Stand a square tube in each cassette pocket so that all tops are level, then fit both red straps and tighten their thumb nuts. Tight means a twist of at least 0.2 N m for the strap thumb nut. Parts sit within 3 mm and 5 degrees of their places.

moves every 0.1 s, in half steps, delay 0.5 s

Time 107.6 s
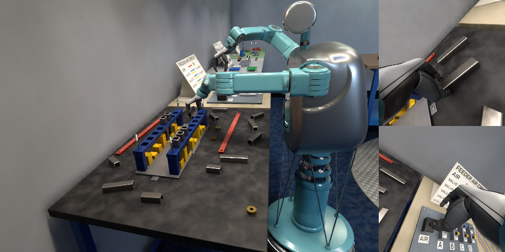C523 R541571619500600500420500560028t515517624i515576625m507544574e624529642 L496620562499600498595500468009t515470624i515436625m507455563e533559483

L500396500495498510500
L490390474506498513500
L481394451510496514500
L477404438510496514500
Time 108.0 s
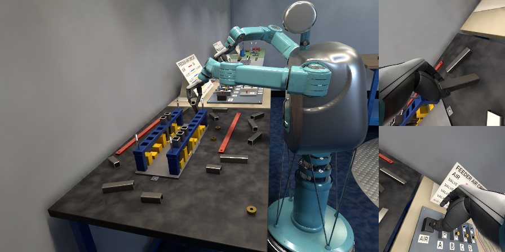C523 R541571619500600500420500560028t515517624i515576625m507544574e624529642 L498601568493598480594500467009t514469624i515437625m507455563e538552495

L471414425508496512500
L466428416508496512500
L461438407508496512500
L460446403508496514500
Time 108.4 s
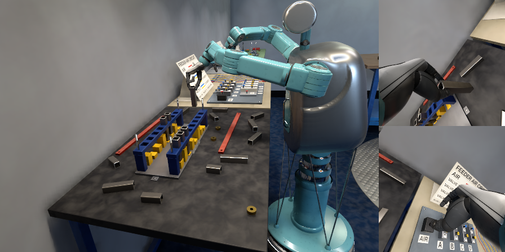C523 R541571619500600500420500560028t515517624i515576625m507544574e624529642 L498582568487596476595505468009t514469624i515437625m507455563e542542499

L460452401508496514500
L462466403508496512500
L464484409507496510500
L473504431505498509500
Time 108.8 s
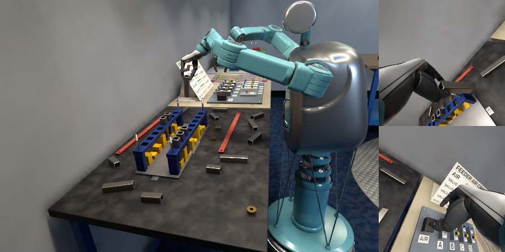C523 R541571619500600500420500559028t515517624i515576625m507544574e624529642 L491563551477596483594517472009t514470624i515436625m507455563e537533482

L484520461502498506500
L493522485
L497514497
L499506498
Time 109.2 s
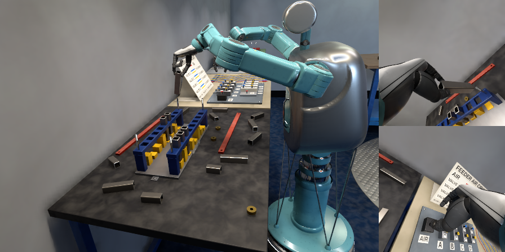C523 R541571619500600500420500559028t515517624i515576625m507544574e624529642 L482554531468594488593528476009t514470624i515436625m507455563e534530461

hold
hold
hold
L503514503506500500500
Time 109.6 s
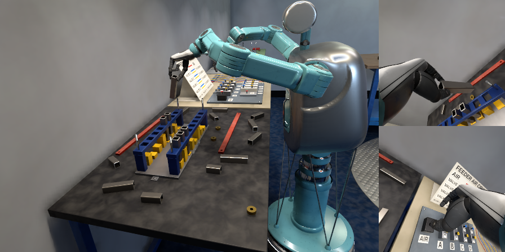C523 R541571619500600500420500560028t515517624i515576625m507544574e624529642 L479558523465593490592532477009t514470624i515436625m507455563e533532451

L503530503511500501500
L502550501513500500500
L501560498511500501500t505468487m500500499
L501558498509500502500
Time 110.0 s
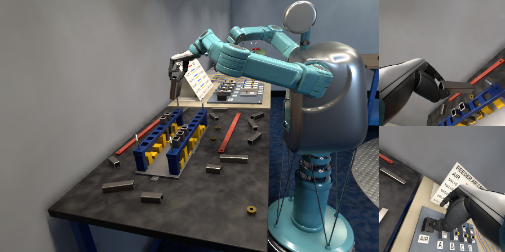C523 R541571619500600500420500560028t515517624i515576625m507544574e624529642 L479558523465593489592532477009t514470624i515436625m507455563e533533451

L501544498
L501526498
L502510499502502499500
L500502500
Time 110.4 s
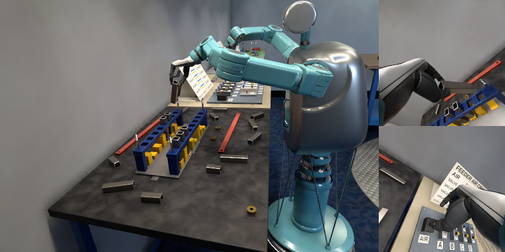C523 R541571619500600500420500559028t515517624i515576625m507544574e624529642 L479564523465594495592533479009t514470624i515436625m507455563e532536449

L500498500500500500500
hold
hold
hold
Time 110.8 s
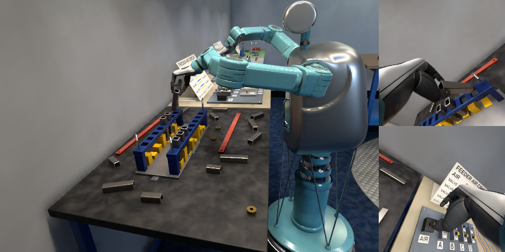C523 R541571619500600500420500560028t515517624i515576625m507544574e624529642 L479574523465594499592534480009t514470624i515437625m507455562e531542446

L499504498
L499510498
L500514500498502501500
L500512500
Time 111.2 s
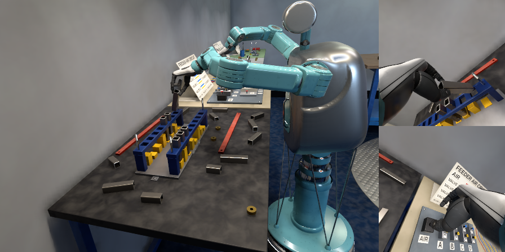C523 R541571619500600500420500560028t515517624i515576625m507544574e624529642 L479574523465594499592534480009t514470624i515437625m507455562e531542446

L501508498500500500500
L504502493
L507500489
L507498489498500499500
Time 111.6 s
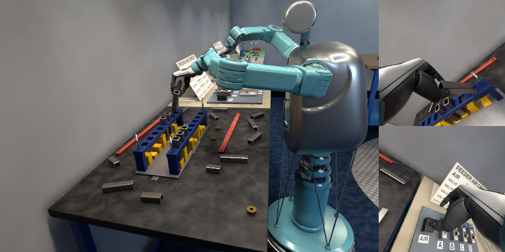C523 R541571619500600500420500560028t515517624i515576625m507544574e624529642 L479576523465594499592534480009t514470624i515437625m507455562e531543446

L499496504487500491500
L490494522474500485500
L485494534468500483500
L482496537465500481500
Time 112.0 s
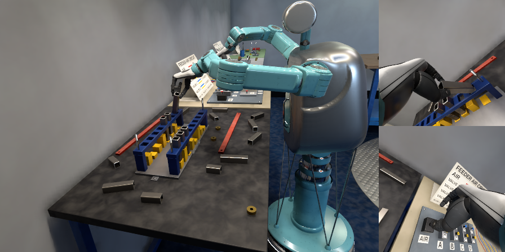C523 R541571619500600500420500559028t515517624i515576625m507544574e624529642 L480578522465594498592534479009t514470624i515437625m507455562e531543445

L482498537465500481500
L481500535468500483500
L487504527477500486500
L493506517487500491500
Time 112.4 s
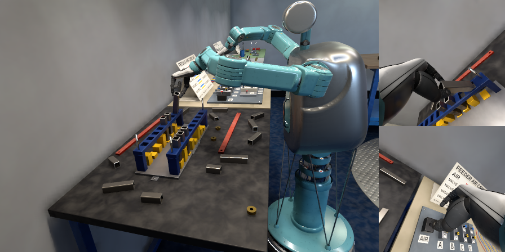C523 R541571619500600500420500560028t515517624i515576625m507544574e624529642 L479577523472595487594525476010t515470624i515437625m507455562e531541449

L496506507
L497506503
L499504502
hold
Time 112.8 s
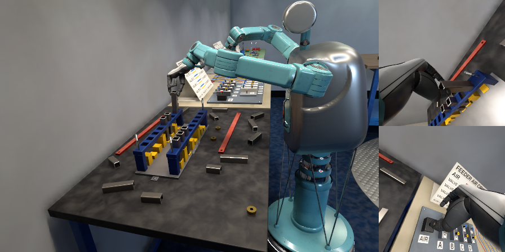C523 R541571619500600500420500560028t515517624i515576625m507544574e624529642 L475577530484592465596506472010t515470624i515437625m507455562e532538469

hold
hold
R497490524500502500500 L499510502
R492482550500506500500 L499526502
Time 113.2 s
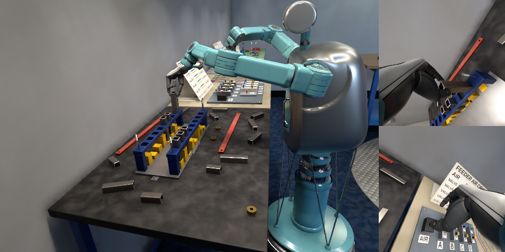C523 R541571619500600500420500559028t515517624i515576625m507544574e624529642 L475578531487591461596502472010t515470624i515437625m507455562e533539476

R489486581500510500500 L499542504
R485496596500512500500 L499550502
R487510589500510500500 L500554500
R491518567501508502500 L500552500t503475491i504524491
R496514537 L500544500t501491498i501508498
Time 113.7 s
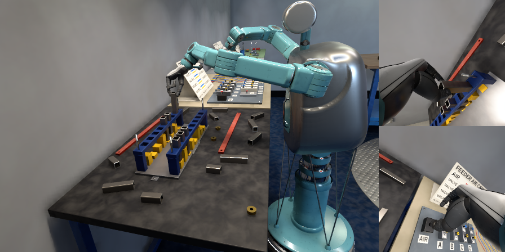C523 R541571620500600500420500560028t515517624i515576625m507544574e624529642 L475579532486591461596503472010t515470624i515437625m507455562e533539476

R499504511502502501500 L500534500t500501500i500499500
R500500500 L500520500t500501500i500499500
Lt500501500i500499500
Lt500502500i500498500
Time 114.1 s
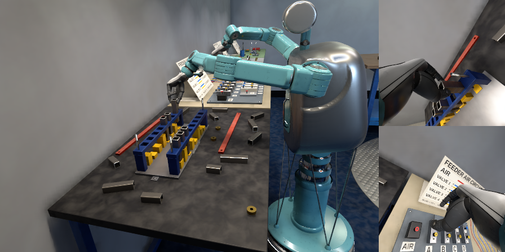C523 R538569638500600499424501565028t515517624i515576625m507544574e626533644 L474589532487591461596502472010t515470624i515437625m507455562e532544476

Lt500506500i500495500m500501502
Lt500511500i500488500m500501506
Lt500509500i500491500
Lt500505500i500495500m499500506
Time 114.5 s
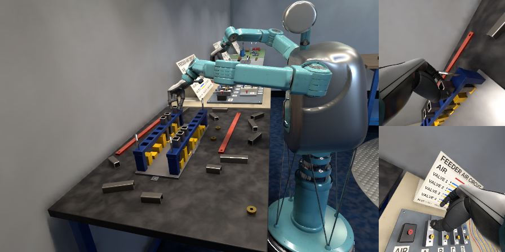C523 R537571643500600500426500567028t515517624i515576625m507544574e626534645 L474596532486591461596503472013t515472625i515434626m507455562e531547476

L500494500m499500506
L500472500
L499442498m500500503
L499414498510494497500
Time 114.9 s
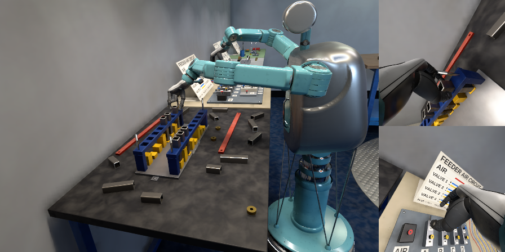C523 R537571643500600500426500567028t515517624i515576625m507544574e626534645 L474597532486591461596503472018t515476625i515431626m507456564e531547476

L501396498519488494500m500500501
L510388497527484494500
L523394499531482493500
L550414506534482494500
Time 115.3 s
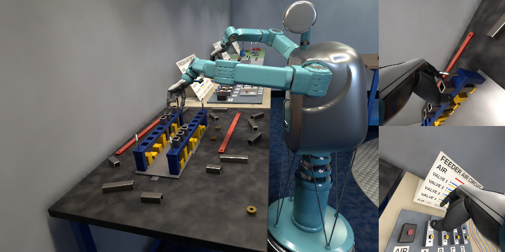C523 R537571643500600500426500567028t515517624i515576625m507544574e626534645 L474595532486591461596503472029t515483625i515423626m506456572e531546476

L574440511534482494500
L593474516534482496500
L601506517536480495500
L603528517537480497500
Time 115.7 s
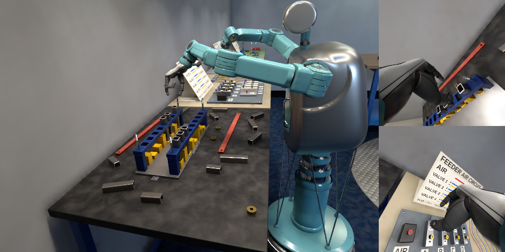C523 R537571643500600500426500567028t515517624i515576625m507544574e626534645 L475575532491596472598503479029t515483625i515423626m506456574e533537474

L603540515535480498500
L601550515535482498500
L594560515535482500500
L586574514534482500500
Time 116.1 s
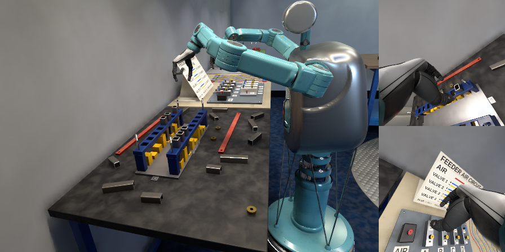C523 R537571643500600500426500567028t515517624i515576625m507544574e626534645 L489562535497600496600503493029t515483625i515423626m506456574e534531466

L574588511534480502500
L557598508535482504500
L542606506535482506500
L526612503533482507500
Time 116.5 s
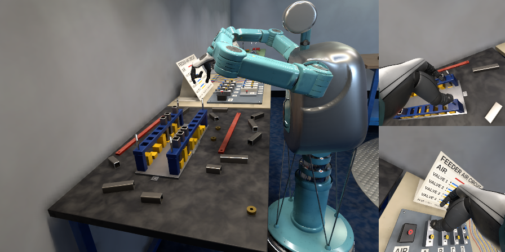C523 R537571643500600500426500567028t515517624i515576625m507544574e626534645 L508567539496598518600503506029t515483625i515423626m506456574e532536459

L516612499531482507500e495572506
L508596498522488504500e502554506
L504576499e501542504
Re501494498 L500546500e501526502
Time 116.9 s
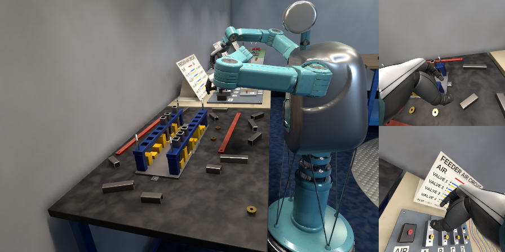C523 R537571643500600500426500567028t515517624i515576625m507544574e626534645 L524583542490591541598502520029t515483625i515423626m506456574e529547459

L500522500500500500500
hold
hold
hold
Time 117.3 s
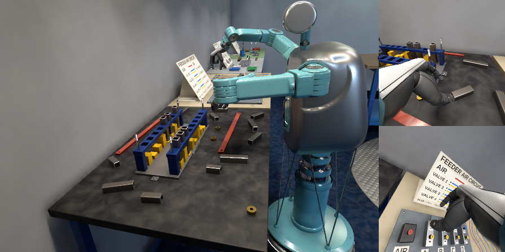C523 R537571643500600500426500567028t515517624i515576625m507544574e626534645 L529607543479577560595500532029t515483625i515423626m506456574e529562461

hold
hold
L494504508
L491508519
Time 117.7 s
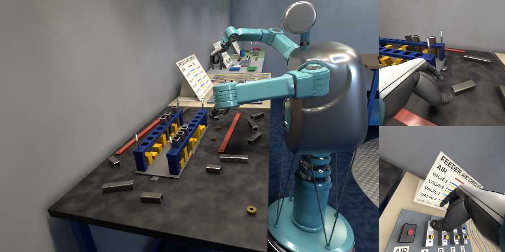C523 R537571643500600500426499567028t515517624i515576625m507544574e627533644 L529613544479577561595500533029t515483625i515423626m506456574e529565461

L490514528
L488520531t500499500i500502500
L488528529t501495499i501506499
L489532526t500497500i500503500
L493528519t500496499i500504499
L496522514t501488498i501512498m500500498
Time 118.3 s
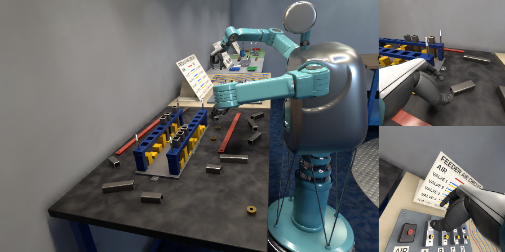C523 R537571643500600500426499567028t515517624i515576625m507544574e627533644 L528614545479577561595500533029t515483625i515423626m506456574e529566463

L498514507t500499500i500501500m500500501
Lt500493499i500507499m500500499
Lt499504501i499495501m500500501
Lt500501501i500500501
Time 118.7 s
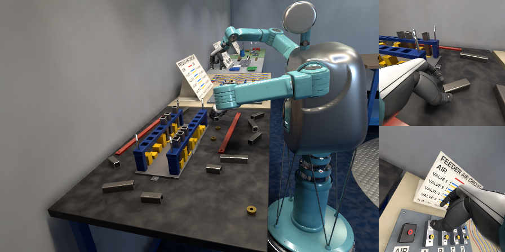C523 R537571643500600500426500567028t515517624i515576625m507544574e627533644 L526619551479577561594500533023t515480624i515427625m506456574e530569468

Lt500498501i500502501
hold
Lt500495500i500506500
Lt500499500i500506500
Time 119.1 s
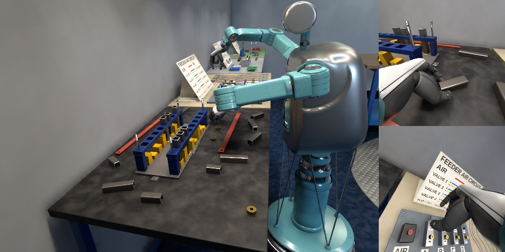C523 R537571643500600500426500567028t515517624i515576625m507544574e627533644 L525623553479577561595500533014t515473623i516433624m506456573e530571469

Lt500494498i500506498
Lt501481495i502517494m500500498
Lt503470489i505526488m500500497
Lt504468487i506529487m500500497
Lt504467486i506530486m500500497
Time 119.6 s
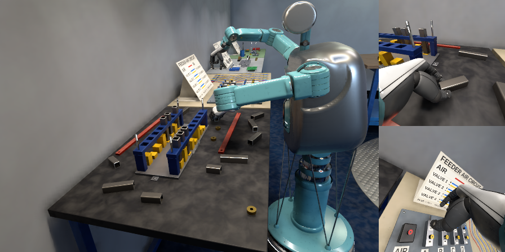C523 R537571643500600500426500567028t515517624i515576625m507544574e627533644 L525623553479577561595500533012t515473625i515435626m506457574e530571469

Lt504468487m500500497
Lm500500497
Lm500500497
hold
Lm500500497
hold
